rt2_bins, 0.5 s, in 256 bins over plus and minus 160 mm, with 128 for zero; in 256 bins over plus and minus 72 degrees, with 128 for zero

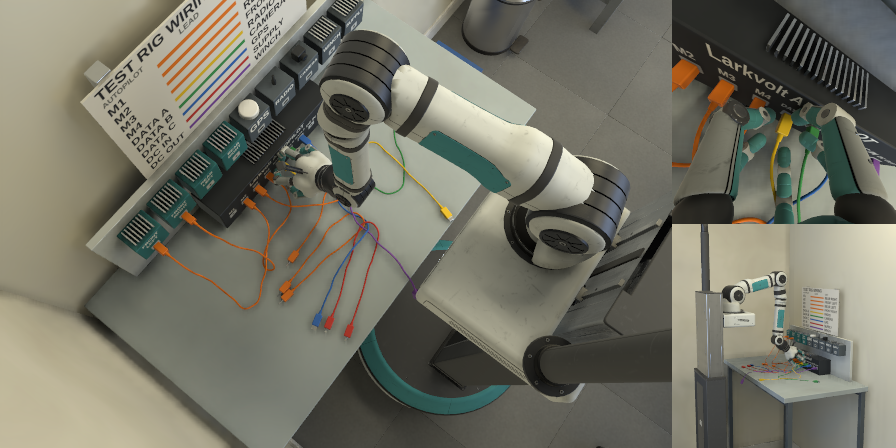R 574 76 903, 73 0 -68, -27 -91 -30, 43, tips 0 -30 147, 26 -8 146, 17 21 146, -19 26 147, -30 -10 147. Base. Camera 192 420 2126, 16 -24 -96, -79 -61 2

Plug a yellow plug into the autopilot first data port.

0 97 131 143 130 129 132 177 128 126 128 123 129 127 129 131 128 128 128 128 127 127 128 128 128 128
